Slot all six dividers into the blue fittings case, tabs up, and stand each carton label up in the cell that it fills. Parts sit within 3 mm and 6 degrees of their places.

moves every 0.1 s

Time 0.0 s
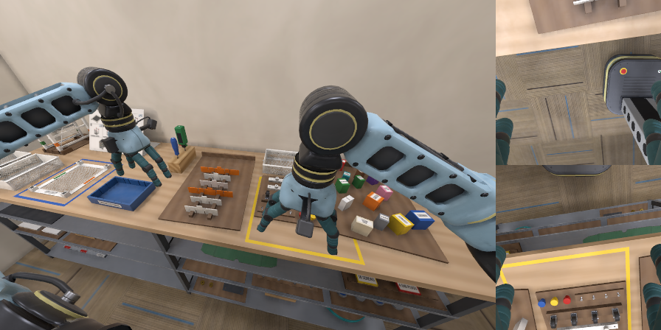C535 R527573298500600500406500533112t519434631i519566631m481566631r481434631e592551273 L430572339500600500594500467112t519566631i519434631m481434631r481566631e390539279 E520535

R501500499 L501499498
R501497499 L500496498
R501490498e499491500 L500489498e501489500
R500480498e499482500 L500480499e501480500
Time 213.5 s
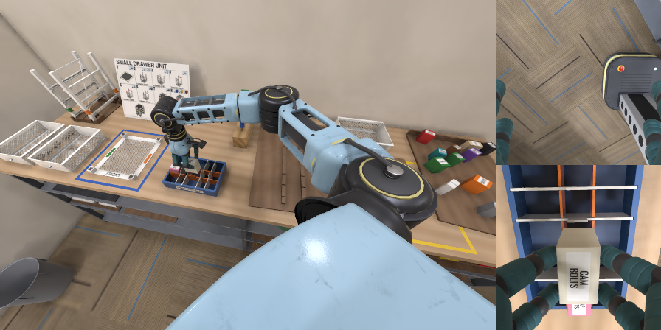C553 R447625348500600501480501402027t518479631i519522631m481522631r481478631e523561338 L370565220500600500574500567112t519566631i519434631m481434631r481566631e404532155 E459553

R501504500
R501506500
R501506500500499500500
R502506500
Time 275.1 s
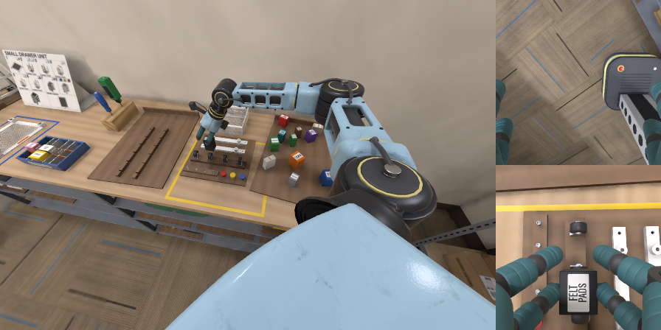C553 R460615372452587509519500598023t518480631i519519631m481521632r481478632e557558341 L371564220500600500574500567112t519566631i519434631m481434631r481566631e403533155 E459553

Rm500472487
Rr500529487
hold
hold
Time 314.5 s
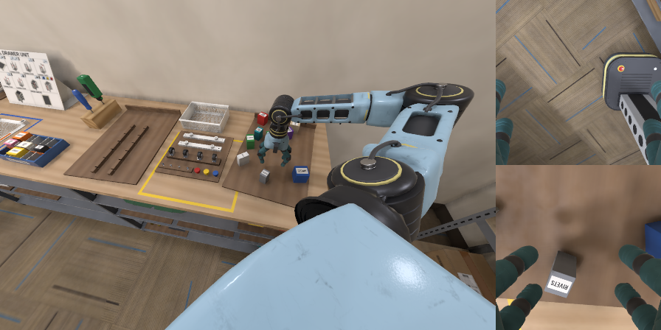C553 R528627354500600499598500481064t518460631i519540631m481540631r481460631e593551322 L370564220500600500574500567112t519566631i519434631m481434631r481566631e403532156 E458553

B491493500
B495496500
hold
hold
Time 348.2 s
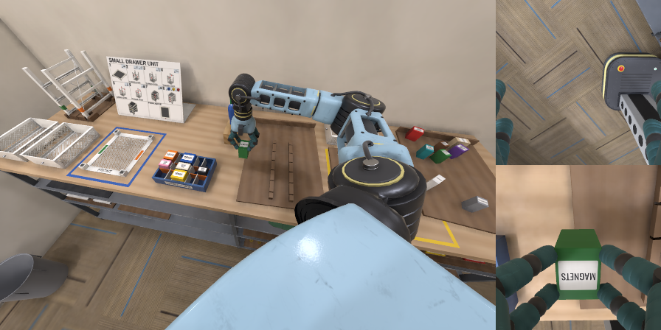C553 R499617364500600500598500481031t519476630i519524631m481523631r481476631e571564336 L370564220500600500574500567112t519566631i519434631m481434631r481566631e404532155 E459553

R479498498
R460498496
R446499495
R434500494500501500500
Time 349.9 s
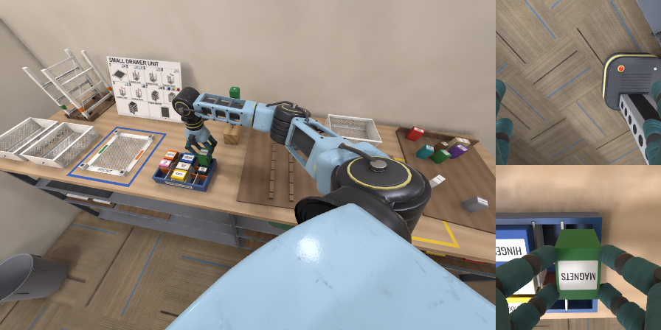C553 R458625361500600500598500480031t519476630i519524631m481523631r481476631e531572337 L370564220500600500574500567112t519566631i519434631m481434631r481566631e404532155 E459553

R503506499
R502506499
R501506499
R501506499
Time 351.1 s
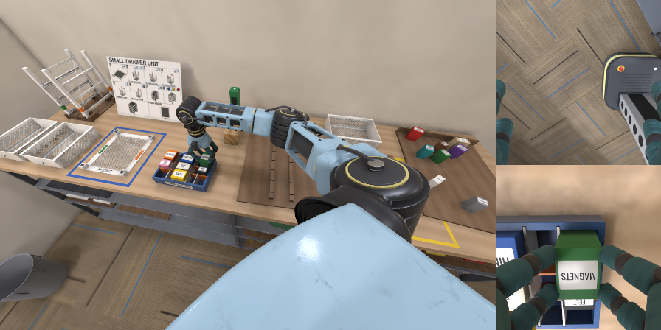C553 R459633360500600500598500480031t519476630i519524631m481523631r481476631e531575337 L370564220500600500574500567112t519566631i519434631m481434631r481566631e404532155 E459553

R502507500
R501507500
R501507500
R501506500
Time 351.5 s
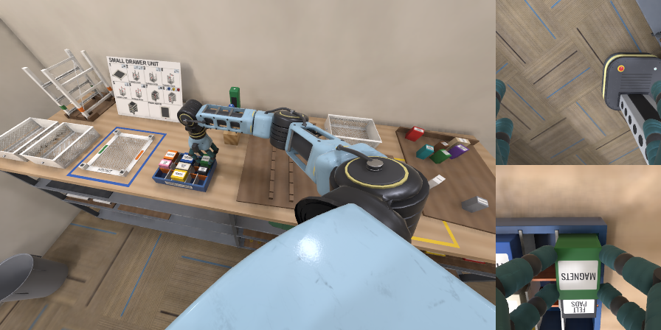C553 R459636360500600500598500480031t519476630i519524631m481523631r481476631e531576336 L370564220500600500574500567112t519566631i519434631m481434631r481566631e404532155 E459553

R501506499
R501506499
R501507499
R501507500
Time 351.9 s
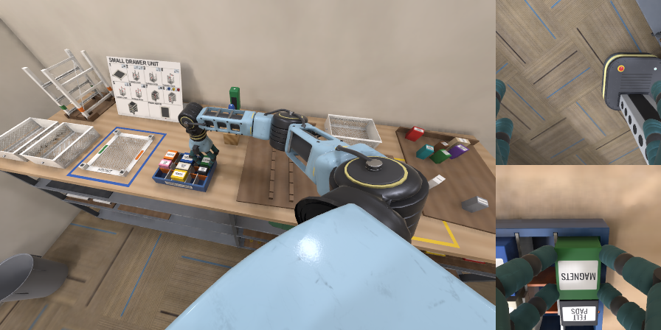C553 R459638360500600500598500480031t519476630i519524631m481523631r481476631e531576336 L370564220500600500574500567112t519566631i519434631m481434631r481566631e404532155 E459553

hold
hold
hold
R501501499t500508498i500485495m500485495r500514496
Rt500501500i500497500m500497500r500502500
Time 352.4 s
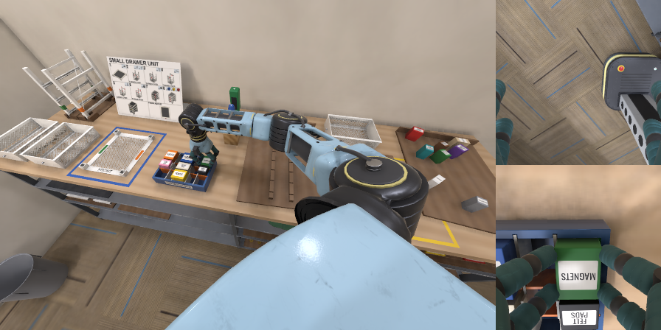C553 R458639361500600500598500480031t519476630i519524631m481524631r481476631e531577336 L370564220500600500574500567112t519566631i519434631m481434631r481566631e404532155 E459553

Rt500498500i500502500m500502500r500498500
Rt500496500i500504500m500504500r500496500
Rt500492500i500509500m500509500r500493500
Rt500486500i500514500m500514500r500487500
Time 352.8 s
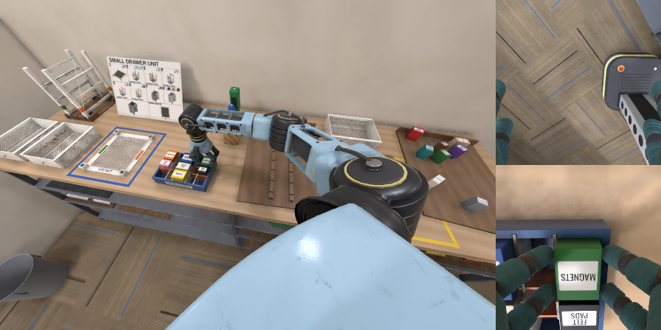C553 R458639360500600500598500480040t519472631i519528631m481528631r481472631e531577336 L370564220500600500574500567112t519566631i519434631m481434631r481566631e404532155 E459553

R502499500t500490500i500511500m500511500r500490500
hold
Ri500502500m500502500
hold
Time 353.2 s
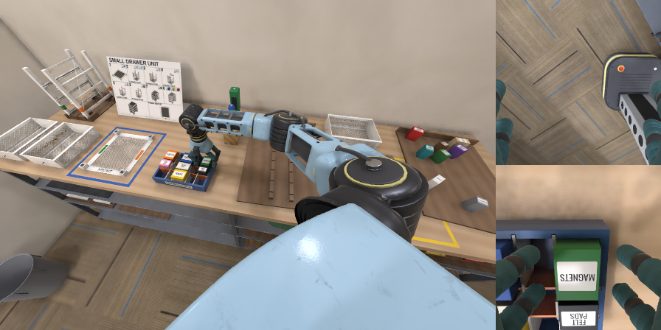C553 R459639360500600500598500480060t519462631i519538631m481538631r481463631e531577336 L370564220500600500574500567112t519566631i519434631m481434631r481566631e404532155 E459553

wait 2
R501498500
hold
R501493500
R501483499
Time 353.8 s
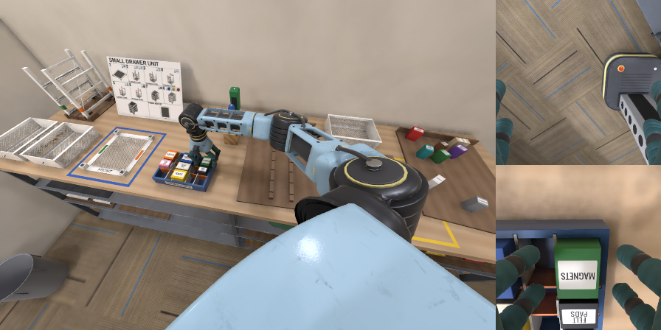C553 R459638360500600500598500480060t519462631i519538631m481538631r481462631e531577336 L370564220500600500574500567112t519566631i519434631m481434631r481566631e404532155 E459553

R509472503501500500500
R528464512503501499500
R549465521505501499500
R565475528507502499500
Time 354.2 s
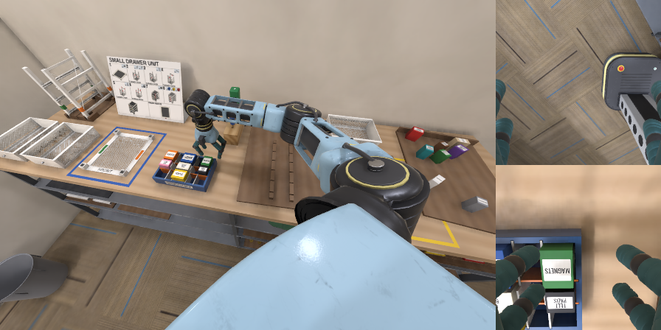C553 R468627365501600504598500480060t519462631i519538631m481538631r481462631e539573339 L370564220501600500574499567112t519566631i519434631m481434631r481566631e405532155 E459553

R575487532507502498500
R579495534507502498500
R580498535507502497500
R580499535508502497500
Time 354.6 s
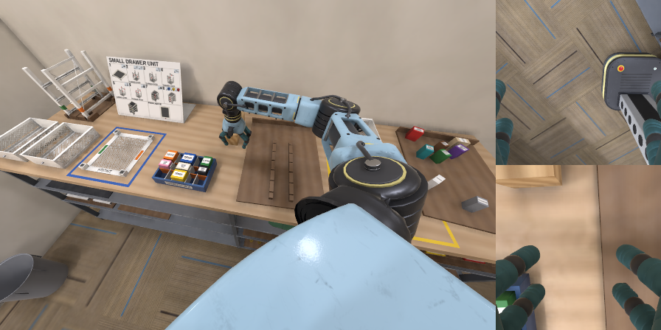C553 R494625377502599513597501477060t519462631i519538631m481538631r481462631e560568338 L370564220500600500574500567112t519566631i519434631m481434631r481566631e404532155 E459553

R579499534508502497500
R579500534508502497500
R579500534508502497500
R579499534508503497500
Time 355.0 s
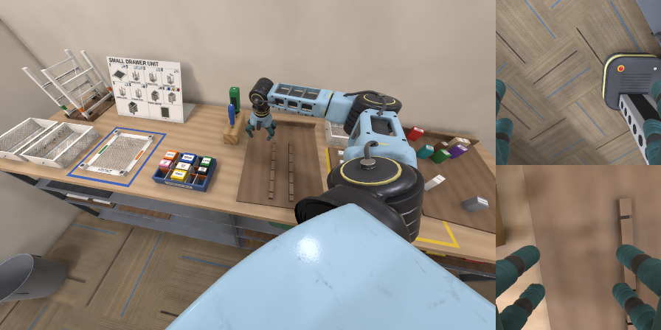C553 R520625389506597522597500475060t519462631i519538631m481538631r481462631e577562333 L370564220500600500574500567112t519566631i519434631m481434631r481566631e404532155 E459553

R579499534509503498500
R579499534509503498500
R579499534509502497500
R579499534508502497500
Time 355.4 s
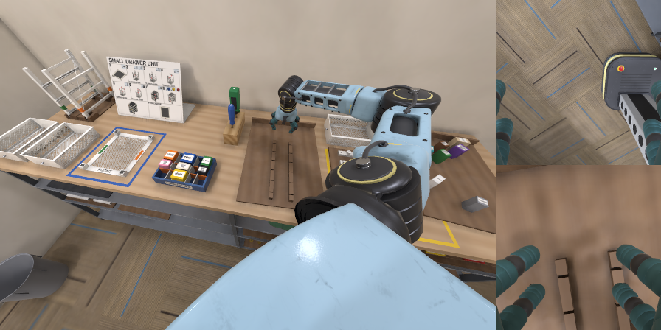C553 R543625400508595530596501472060t519462631i519538631m481538631r481462631e588556327 L370564220500600500574500567112t519566631i519434631m481434631r481566631e404532155 E459553

R579499534508502497500
R579499534509502497500
R578499533509502497500
R576500532509502497500
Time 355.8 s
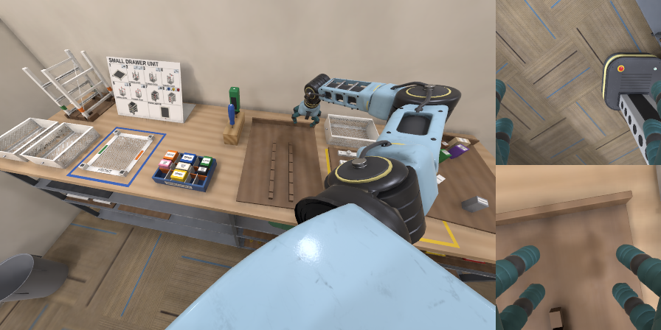C553 R573625414512591540595500470060t519462631i519538631m481538631r481462631e592552323 L370564220500600500574500567112t519566631i519434631m481434631r481566631e404532155 E459553

R570499530508502497500
R556500524507502498500
R539500516505502498500
R520500508
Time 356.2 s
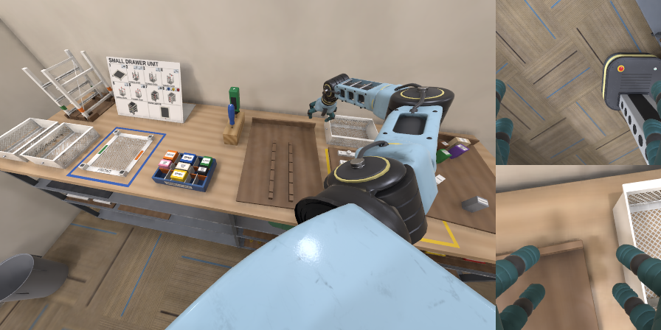C553 R591625422515588545595501468060t519462631i519538631m481538631r481462631e591554324 L370564220500600500574500567112t519566631i519434631m481434631r481566631e404532155 E459553

hold
hold
R500499499
hold
hold
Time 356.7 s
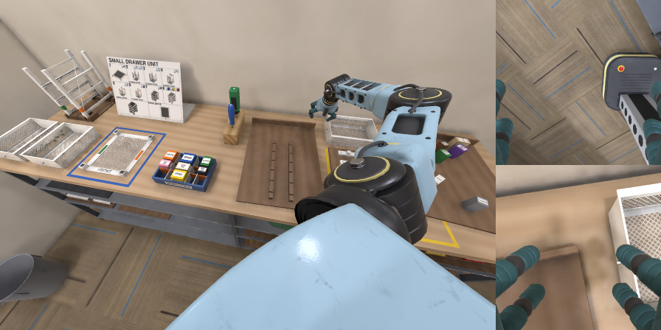C553 R592625423516587546595500468060t519462631i519538631m481538631r481462631e591554324 L370564220500600500574500567112t519566631i519434631m481434631r481566631e404532155 E459553

B498498500
B494495500
B489491500
B483486500
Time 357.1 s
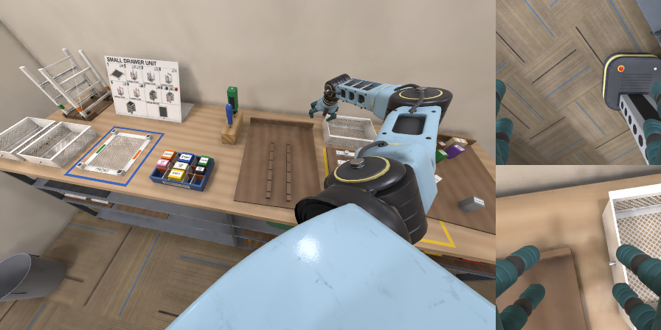C553 R593625422516587546595500468060t519462631i519538631m481538631r481462631e592554324 L370564220501600500574500567112t519566631i519434631m481434631r481566631e405532155 E459553

B478482500
B473478500
B469474499
B465471499
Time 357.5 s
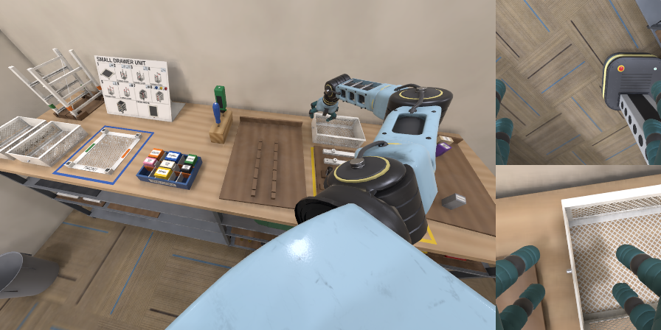C553 R593625423516587546595500468060t519462631i519538631m481538631r481462631e591554324 L370564220500600500574500567112t519566631i519434631m481434631r481566631e404532155 E459553

B461468500
R501500499 B457464500
B454461500
B451459499
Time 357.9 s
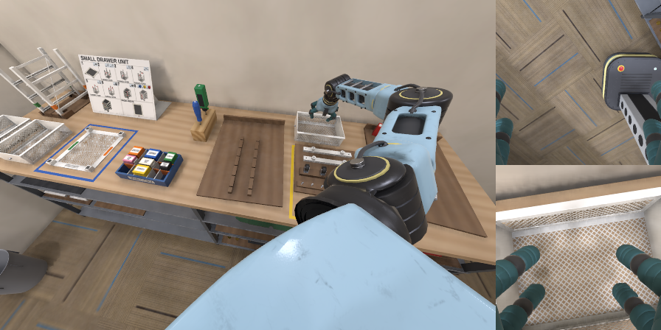C553 R593625423516587546595500468060t519462631i519538631m481538631r481462631e588554325 L370564220500600500574500567112t519566631i519434631m481434631r481566631e401532156 E459553

B448458499
B446456500
B445454500
B444453499
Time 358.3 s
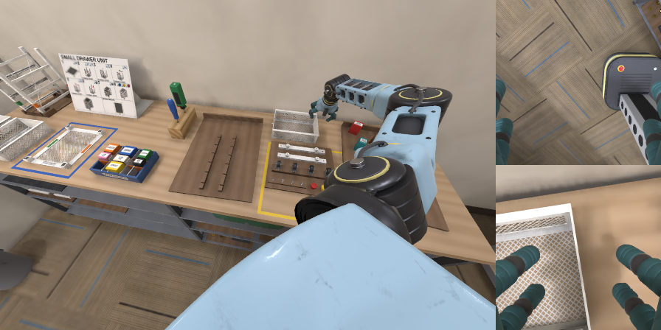C553 R593625423516587546595500468060t519462631i519538631m481538631r481462631e587554325 L370564220500600500574500567112t519566631i519434631m481434631r481566631e400532156 E459553

B444453499
B444454500
B444454500
B445455499
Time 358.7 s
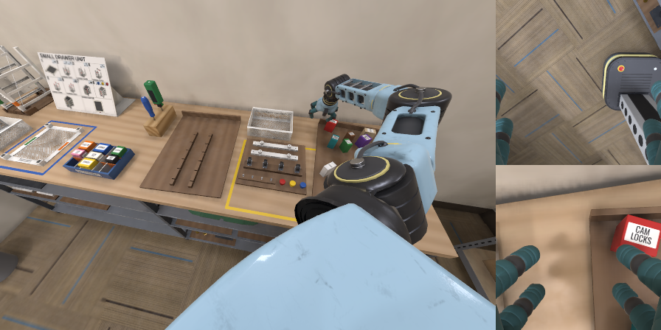C553 R592625423516587546595500468060t519462631i519538631m481538631r481462631e590554324 L370564220500600500574500567112t519566631i519434631m481434631r481566631e404532155 E459553

B446456499
B448457500
B451459500
B454462499
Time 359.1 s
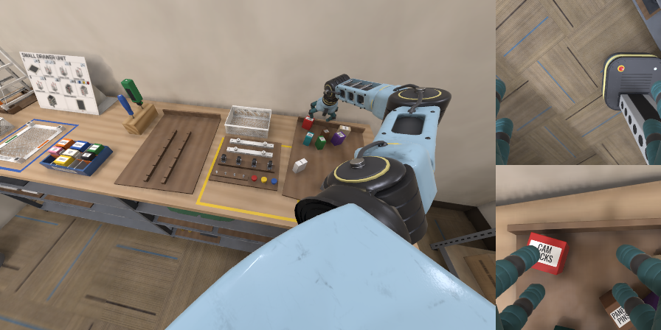C553 R592625423515587546595500468060t519462631i519538631m481538631r481462631e587554325 L370564220500600500574500567112t519566631i519434631m481434631r481566631e400532156 E458553

B457464499
B461467500
B465471500
B469474500
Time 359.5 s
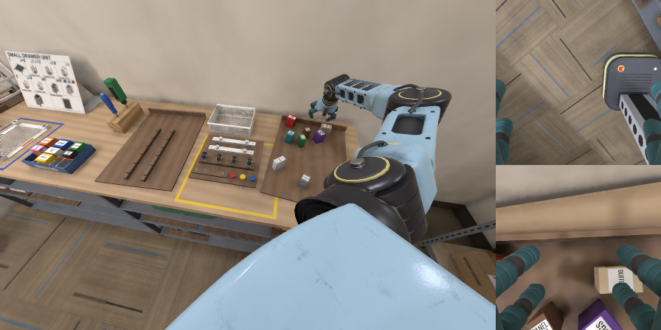C553 R592625423515587546595500468060t519462631i519538631m481538631r481462631e588554325 L370564220500600500574500567112t519566631i519434631m481434631r481566631e401532156 E458553

B473478500
B478482500
B483486500
B488490500
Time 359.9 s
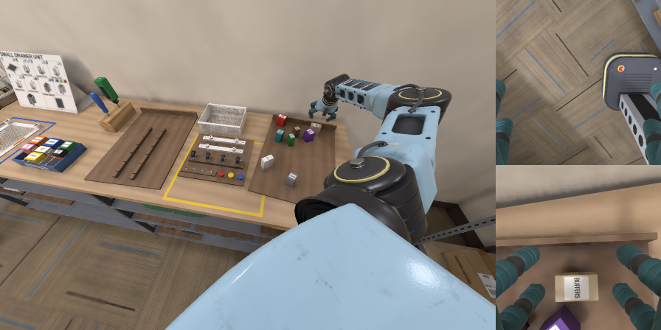C553 R592625423515587546595500468060t519462631i519538631m481538631r481462631e590554325 L370564220500600500574500567112t519566631i519434631m481434631r481566631e403532155 E458553

B494495500
hold
hold
hold
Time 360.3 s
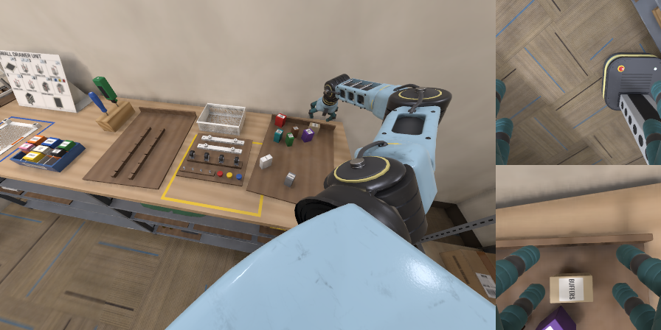C553 R592625423516587546595500468060t519462631i519538631m481538631r481462631e591554324 L370564220500600500574500567112t519566631i519434631m481434631r481566631e404532155 E459553

hold
hold
hold
hold
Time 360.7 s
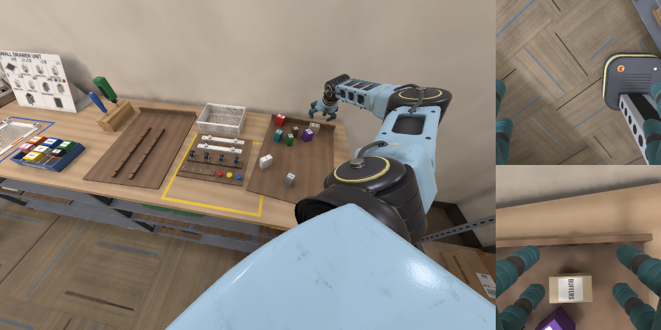C553 R592625423516587546595500468060t519462631i519538631m481538631r481462631e590554324 L370564220500600500574500567112t519566631i519434631m481434631r481566631e404532155 E459553

hold
R495499499
R492500499
R493500499
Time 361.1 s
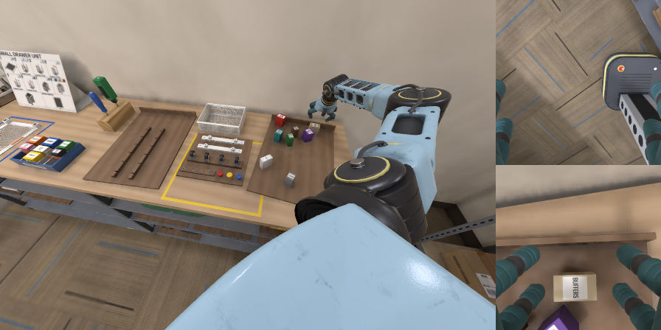C553 R591625423516587546595500468060t519462631i519538631m481538631r481462631e590554324 L370564220500600500574500567112t519566631i519434631m481434631r481566631e404532155 E459553

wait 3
R500499499
hold
R499498499
hold
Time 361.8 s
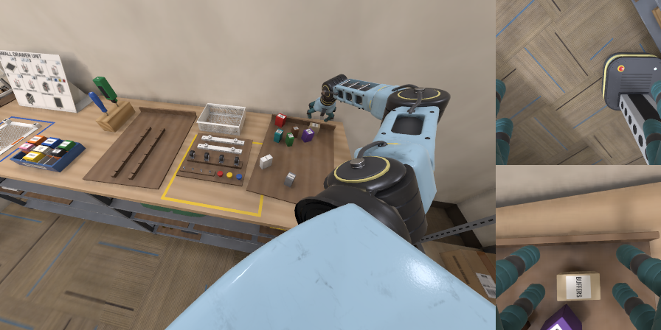C553 R590625423516587546595500468060t519462631i519538631m481538631r481462631e590554325 L370564220500600500574500567112t519566631i519434631m481434631r481566631e404532155 E459553

hold
hold
R499511498500498500500
R498523498500497500500
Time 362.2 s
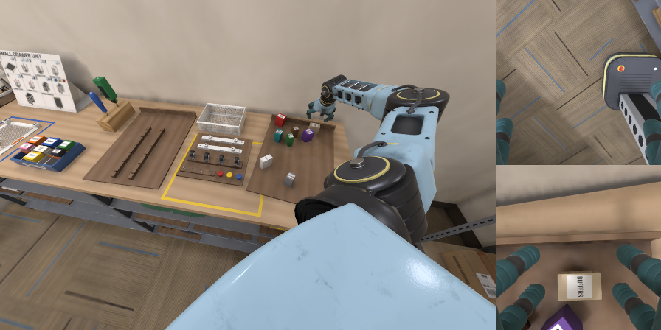C553 R590626423515587546595500468060t519462631i519538631m481538631r481462631e590555325 L370564220500600500574500567112t519566631i519434631m481434631r481566631e404532155 E459553

R498531498
R499530498
R500520498
R500510498
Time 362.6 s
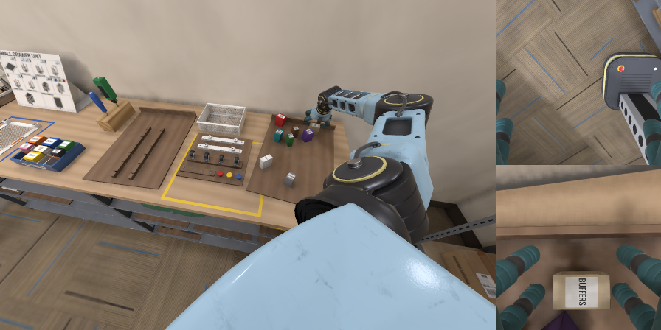C553 R589636422514588546595500470060t519462631i519538631m481538631r481462631e588558326 L370564220500600500574500567112t519566631i519434631m481434631r481566631e404532155 E459553

hold
hold
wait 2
Rt500505501i500495500m500495500r500505500
hold
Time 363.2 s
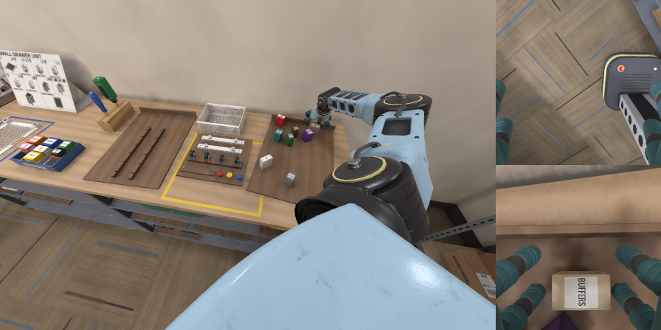C553 R589637422514587546595500470056t519464631i519536631m481536631r481464631e588559326 L370564220500600500574500567112t519566631i519434631m481434631r481566631e404532155 E459553

Rt500505500i500495500m500495500r500505500
Rt500505500i500495500m500495500r500505500
Rt500505500i500495500m500495500r500505500
Rt500501500i500498500m500498500r500502500
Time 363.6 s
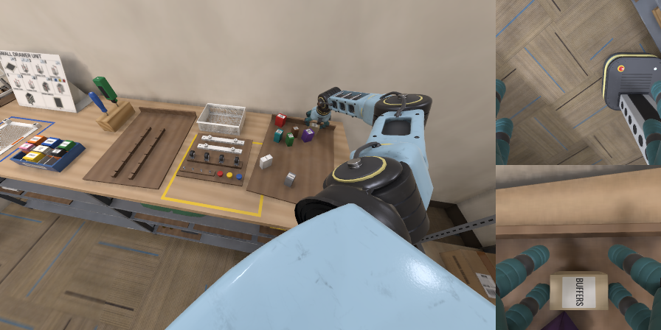C553 R589637422514587546595500470045t519470631i519531631m481532631r481468631e588559326 L370564220500600500574500567112t519566631i519434631m481434631r481566631e404532155 E459553

Rt500505499i500490498m500490498r500510498
Rt500511497i500481495m500479495r500520495
Rt500516495i500475492m500473492r500526492
Rt500498501i500504501m500497500r500502500
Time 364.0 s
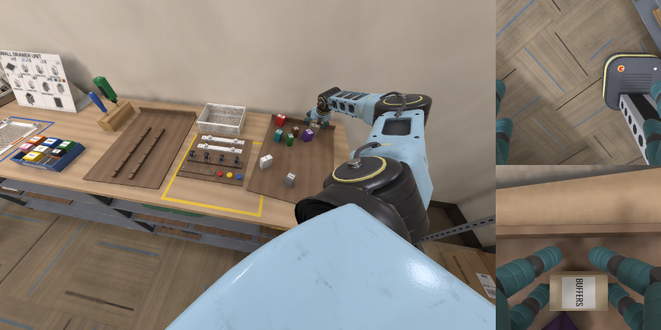C553 R589637422514587546595500470014t519482628i519513627m481530631r481470631e588559326 L370564220500600500574500567112t519566631i519434631m481434631r481566631e404532155 E459553

R501491499
R501479499t500490503m500497500r500503500
R495462498500498500500m500495500r500504500
R485446494500494500500r500505500
